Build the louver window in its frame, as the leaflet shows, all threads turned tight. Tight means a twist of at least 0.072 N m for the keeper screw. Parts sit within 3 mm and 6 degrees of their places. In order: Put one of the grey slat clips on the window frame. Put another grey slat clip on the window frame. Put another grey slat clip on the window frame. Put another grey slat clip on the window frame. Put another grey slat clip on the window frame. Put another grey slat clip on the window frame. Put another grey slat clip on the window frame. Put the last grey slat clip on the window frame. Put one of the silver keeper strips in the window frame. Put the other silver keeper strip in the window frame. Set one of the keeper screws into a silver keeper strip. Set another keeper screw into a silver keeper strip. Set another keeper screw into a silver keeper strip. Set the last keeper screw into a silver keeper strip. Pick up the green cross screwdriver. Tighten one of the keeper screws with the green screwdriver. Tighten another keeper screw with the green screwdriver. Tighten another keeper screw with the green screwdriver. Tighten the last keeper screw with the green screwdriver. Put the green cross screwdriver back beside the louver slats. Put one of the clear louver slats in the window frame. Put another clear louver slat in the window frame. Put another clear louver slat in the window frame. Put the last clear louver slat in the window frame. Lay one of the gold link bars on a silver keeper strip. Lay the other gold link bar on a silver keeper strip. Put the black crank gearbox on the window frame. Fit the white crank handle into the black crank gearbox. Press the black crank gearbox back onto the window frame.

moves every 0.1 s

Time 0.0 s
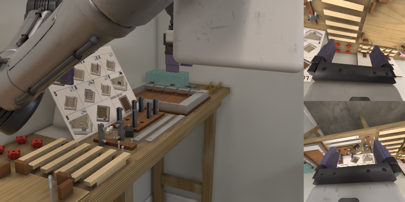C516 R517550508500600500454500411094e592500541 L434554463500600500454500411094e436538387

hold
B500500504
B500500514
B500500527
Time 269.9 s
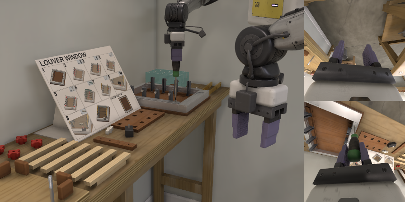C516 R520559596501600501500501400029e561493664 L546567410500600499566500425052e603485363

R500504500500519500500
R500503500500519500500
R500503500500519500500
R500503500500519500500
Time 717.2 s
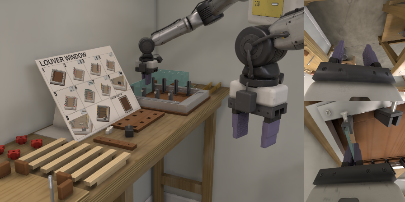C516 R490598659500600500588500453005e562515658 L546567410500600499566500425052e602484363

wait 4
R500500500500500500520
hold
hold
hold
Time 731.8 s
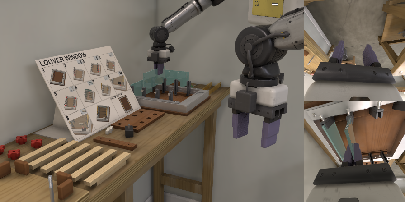C516 R504585652500600500589500454005e570493666 L546567410500600499566500425052e602484363

R500505500
R500505500
R500506500
R500506500
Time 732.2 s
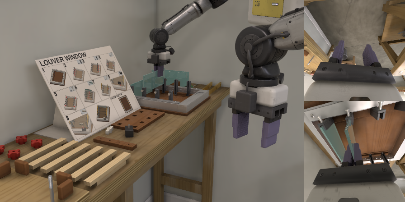C516 R504587651500600500589500454005e570495665 L546567410500600499566500425052e602484363

R501505500
R501504500
R500505500
R499506500
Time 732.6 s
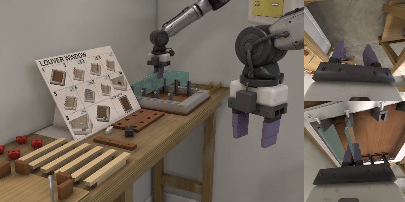C516 R504589652500600500589500454005e571497665 L546567410500600499566500425052e602484363

R500506500
R500505500
R500505500
R500505500
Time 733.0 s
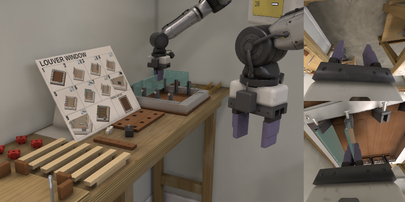C516 R504592652500600500589500454005e571500665 L546567410500600499566500425052e602484363

R500505500
R500505500
R500505500
R499505500
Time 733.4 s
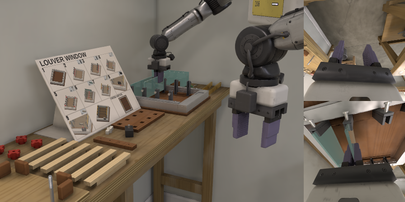C516 R504595652500600500589500454005e571502664 L546567410500600499566500425052e602484363

R499505500
R500505500
R500505500
R500505500
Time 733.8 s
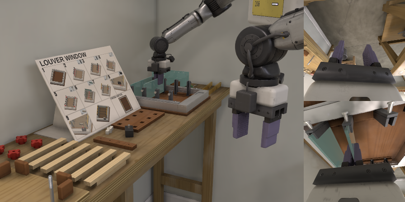C516 R504597651500600500589500454005e571505663 L546567410500600499566500425052e602484363

R499505500
R500505500
R500506500
R500506500e502509498
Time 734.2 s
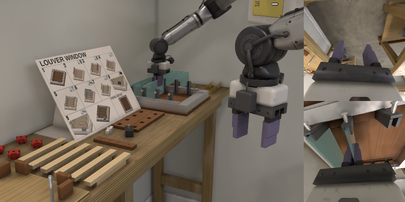C516 R504598652500600500589500454005e571507663 L546567410500600499566500425052e602484363

R500499500
hold
R500500500
hold
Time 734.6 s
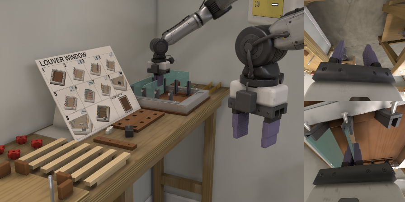C516 R504598652500600500589500454005e571508663 L546567410500600499566500425052e602484363

hold
hold
R500500500500500500520
hold
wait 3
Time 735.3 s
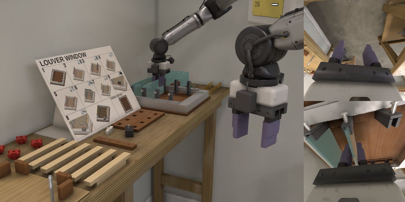C516 R504598652500600500589500454021e571508663 L546567410500600499566500425052e602484363

hold
hold
hold
hold
hold
